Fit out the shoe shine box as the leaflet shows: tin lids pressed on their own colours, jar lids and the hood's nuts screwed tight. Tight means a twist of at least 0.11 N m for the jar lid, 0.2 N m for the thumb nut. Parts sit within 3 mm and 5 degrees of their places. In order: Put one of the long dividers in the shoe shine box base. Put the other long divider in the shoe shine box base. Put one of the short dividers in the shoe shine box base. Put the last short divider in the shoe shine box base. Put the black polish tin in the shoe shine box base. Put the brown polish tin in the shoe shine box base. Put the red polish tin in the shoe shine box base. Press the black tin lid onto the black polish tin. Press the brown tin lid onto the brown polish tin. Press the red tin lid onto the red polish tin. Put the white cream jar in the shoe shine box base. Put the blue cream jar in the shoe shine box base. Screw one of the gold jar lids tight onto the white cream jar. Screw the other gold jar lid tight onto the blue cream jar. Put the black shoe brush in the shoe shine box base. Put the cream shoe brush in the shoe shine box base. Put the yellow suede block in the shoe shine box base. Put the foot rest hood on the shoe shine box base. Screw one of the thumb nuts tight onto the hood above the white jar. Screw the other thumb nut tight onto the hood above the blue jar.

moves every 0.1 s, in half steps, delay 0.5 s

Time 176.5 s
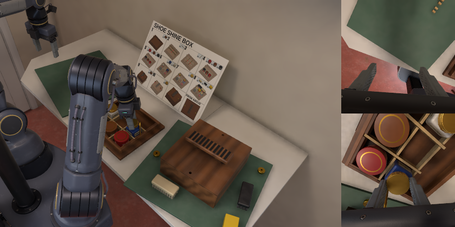C545 R476709448514599500503500600041e463604386 L384674508500600500590500457080e353601438

R496506499500500508500
hold
hold
R494500500501514501504
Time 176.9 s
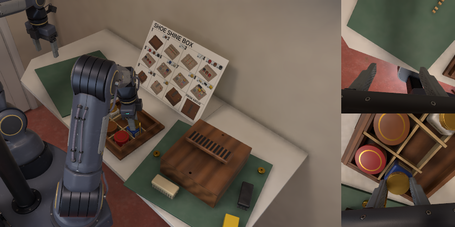C545 R477710448509600500503500600041e466604386 L384674508500600500590500457080e353601438

R493498501501536501500
R496496501500568500500
R499496499500596500500
R497498497500610500500e457496511
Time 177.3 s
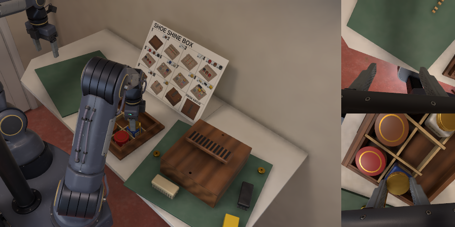C545 R477711448500600500503500600041e470605386 L384674508500600500590500457080e353601438

R497500497500612500500
R499498499500610500500
R500498497500610500500
R500500497500610500500e453504515
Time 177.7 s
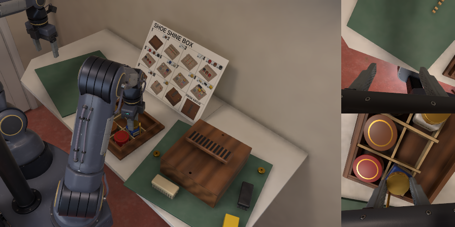C545 R476711449500600500531500595041e467605386 L384674508500600500590500457080e353601438

R500500497500614500500
R500498497500614500500
R500498497500610500500e452510516
R500498497500612500500
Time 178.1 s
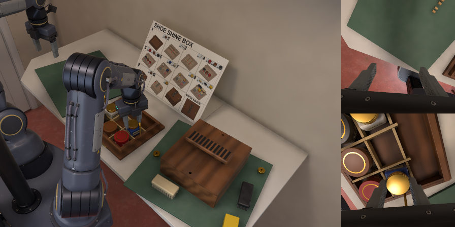C545 R476711449500600501592499540042e459604389 L384674508500600500590500457080e353601438

R500498497500612500500
R500498497500612500500e449520519
R500500497500610500500
R500500497501612499500
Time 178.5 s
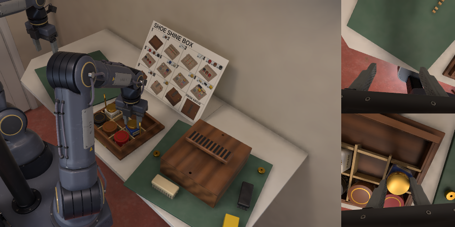C545 R476711449501600500586499448042e446606393 L384674508500600500590500457080e353601438

R501500496501612499500e449526522
R501500496500612500500
R501500496500614500500
R501500496500610500500e457536522
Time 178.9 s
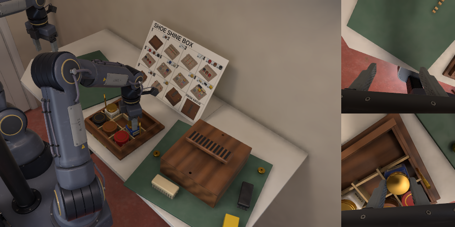C545 R476711449500600499518499402042e435610397 L384674508500600500590500457080e353602438

R501500496503604500514
R500498497501566499512
R500498497500524500500
hold
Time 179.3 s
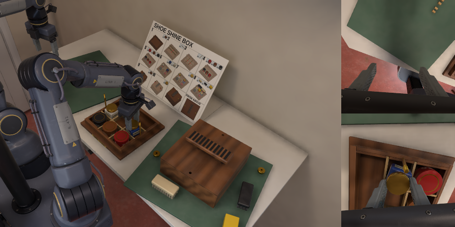C545 R476711449500600499446500416042e427615400 L384674508500600500590500457080e353601438

hold
hold
hold
hold
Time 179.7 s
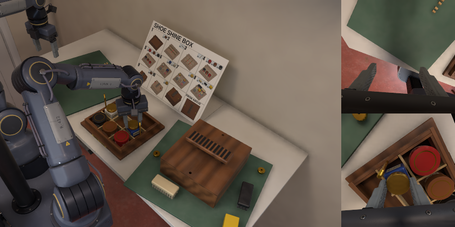C545 R476711449501600500404501471042e419621404 L384674508500600500590500457080e353601438

R501486496500488500500
R500474494500472500500
R494474500500438500500e516476479
R489480505500406500500e527470476
R491490506500392500500e536468476
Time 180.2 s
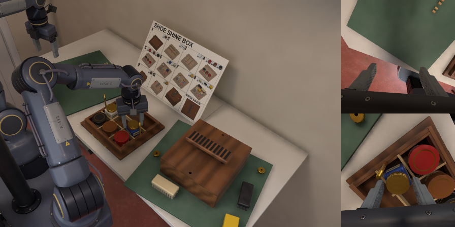C545 R476711449500600500404500472054e419621404 L384674508500600500590500457080e353601438

R496496501500386500500e544468479
R499498499500386500500
R500498497500388500500
R500498497500388500500
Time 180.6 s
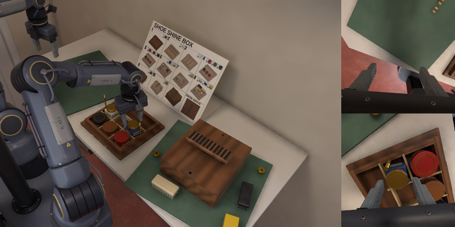C545 R475707449500600500419500441054e421618401 L384674508500600500590500457080e353601438

R500498497500388500500e547482482
R500498497500390500500
R500500497500388500500
R501500499500388500500
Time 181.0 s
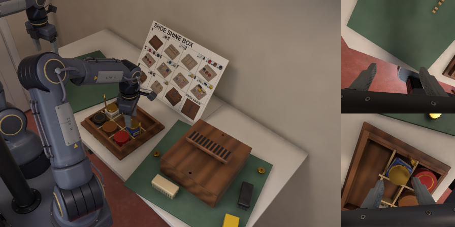C545 R474706450501600500491500400054e430611396 L384674508500600500590500457080e353601438

R500498497500388500500e541494488
R500498497500388500500
R500498497500388500500
R501498499500390500500
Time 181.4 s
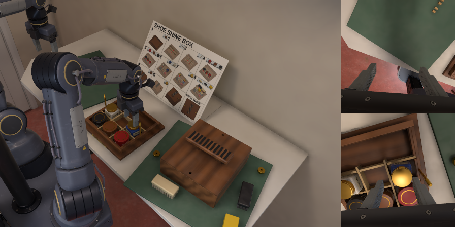C545 R474706450501600500577500436054e444605390 L384674508500600500590500457080e353601438

R500498497500388500500
R500498497500388500500e534500492
R500498497500388500500
R499498499500388500500
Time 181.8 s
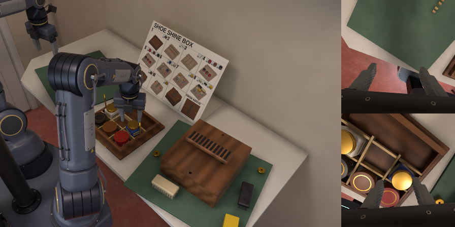C545 R474706450500600500600500505054e452604388 L384674508500600500590500457080e353602438

R501498499500388500500
R503498497500388500500
R501498496500388500500e527504493
R499498496500388500500
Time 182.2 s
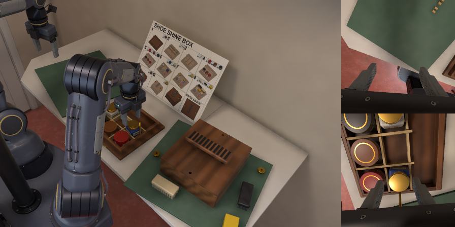C545 R474706450500600500562500579054e461604386 L384674508500600500590500457080e353602438

R499500496500390500500
R506500492500388500500
R511504489501392501500
R510516490501416501500
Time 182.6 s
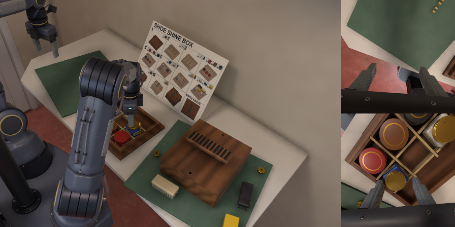C545 R475706450500600500481500598054e469605384 L384674508500600500590500457080e353602438

R506528492500438500500
R500528494500462500500
R499518499500480500494e517510509
R499508499
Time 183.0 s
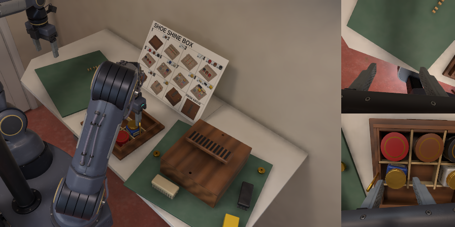C545 R475706449500600500414500551053e476606383 L384674508500600500590500457080e353602438

hold
hold
hold
hold
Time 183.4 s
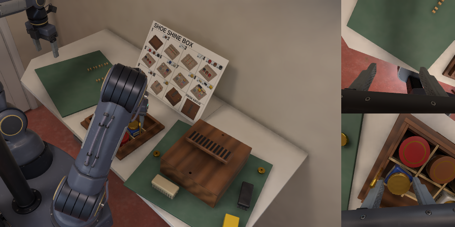C545 R476711448500600500401500511054e481608383 L384674508500600500590500457080e353602438

R500500497500500500494
hold
R500500497501500499494
hold
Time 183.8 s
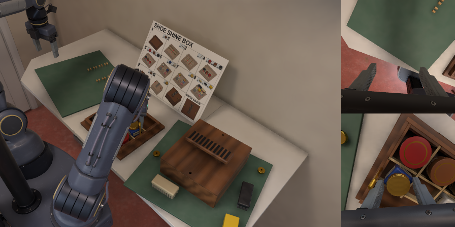C545 R476712448500600500400500510053e483609384 L384674508500600500590500457080e353601438

hold
hold
R500498500500516500500
R500498503500536500500
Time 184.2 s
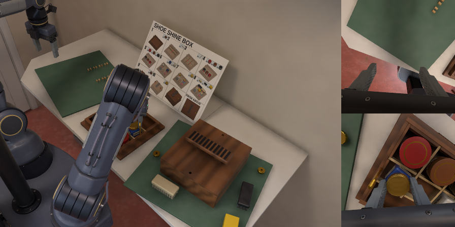C545 R476712448500600500400500510043e483609384 L384674508500600500590500457080e353601438

R500498503500568500500
R500498503503598500500
R499498501503612500500
R499500501501614499500
R499500499501612499500e462490509
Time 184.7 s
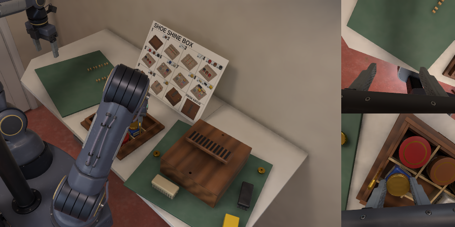C545 R476712448500600500401500515043e482609384 L384674508500600500590500457080e353601438

R500500497501614499500
R501500499501614501500
R501500499501610501500e465496509
R501500499500612500500
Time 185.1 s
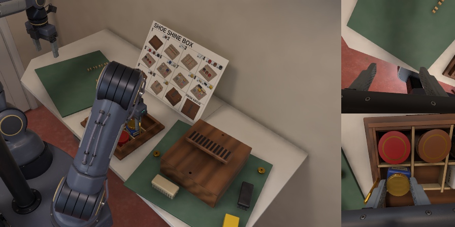C545 R476712449500600500431500572043e478607385 L384674508500600500590500457080e353601438

R501500499499614499500
R500500497500612500500
R501500496501612499500e455500511
R500500497501614499500
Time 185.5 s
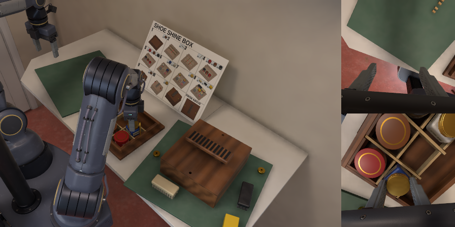C545 R476712449500600501509499600043e470606387 L384674508500600500590500457080e353601438

R500500497500612500500
R500500497500610500500
R500500497500612500500e450508518
R500500497500610500500
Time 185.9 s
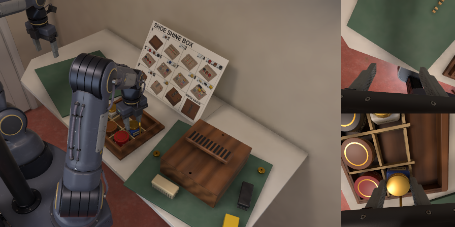C545 R476712449500600500581500559043e462605389 L384674508500600500590500457080e353601438

R500498497500614500500
R499498496500614500500
R497500497500612500500e446518519
R499500496500610500500
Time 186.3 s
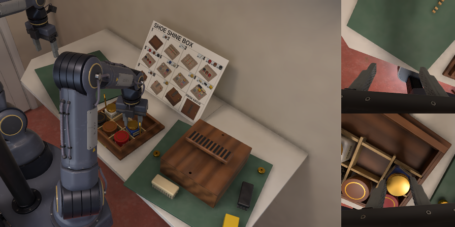C545 R476712449501600500597499477043e452606391 L384674508500600500590500457080e353601438

R500500497500614500500
R500500497500612500500e450528521
R500500497501610499500
R500498497501612499500
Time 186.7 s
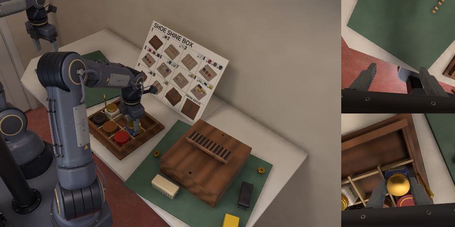C545 R476712449501600500546499411043e442608395 L384674508500600500590500457080e353601438

R503498497501606501504e457532522
R503500497501564501500
R500500497500524500500
hold
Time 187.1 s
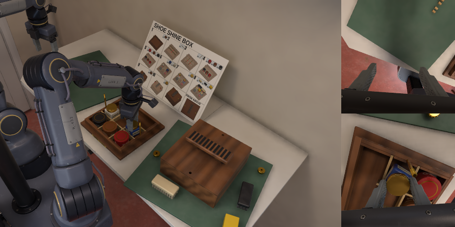C545 R476712449500600499464499407043e430613399 L384674508500600500590500457080e353602438

hold
hold
hold
hold
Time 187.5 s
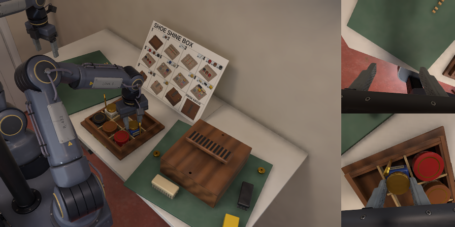C545 R476712449499600500413499451042e422619403 L384674508500600500590500457080e353601438

R500500497500522500500
R501500496500542500500
R501500496500532500500
R500500497500508500504
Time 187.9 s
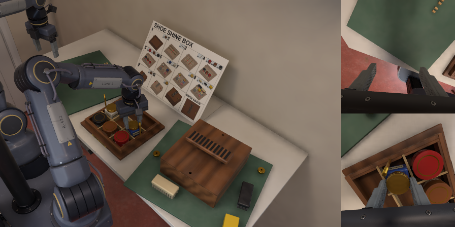C545 R476712449500600500412500453042e422620403 L384674508500600500590500457080e353601438

R500498497500480500500
R500498497500462500500
R500498497500470500500
hold
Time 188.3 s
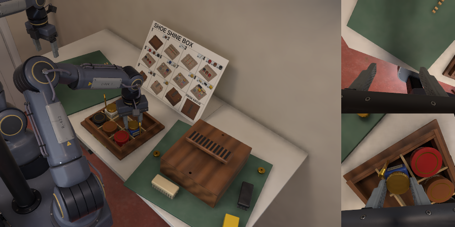C545 R476712449500600500406500467043e421621404 L384674508500600500590500457080e353601438

hold
hold
hold
R504498496
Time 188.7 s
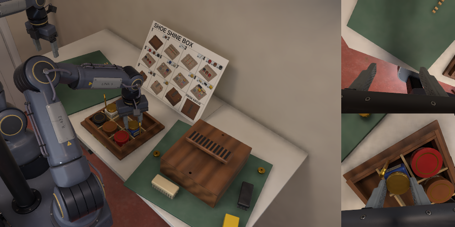C545 R476712449500600500410500457043e422620403 L384674508500600500590500457080e353602438

R507496493503500500500
R506500494
R501502496500500500515
R500502497500500500506
R501502496500500500500
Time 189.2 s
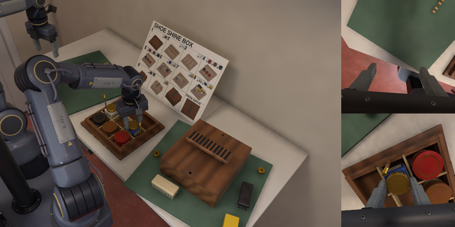C545 R476712449500600499412500453043e422619403 L384674508500600500590500457080e353601438

hold
R500498497500500500494
hold
hold
